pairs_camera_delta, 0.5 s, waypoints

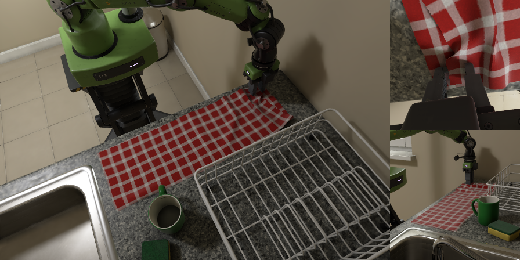R 210 -140 841, 8 48 87, -89 43 -15, 28. Camera 1598, -5 -50 -87

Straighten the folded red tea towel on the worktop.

position x=-8 y=+4 z=+0 rotation rx=+0.0 ry=+0.5 rz=+0.2 grip=-21
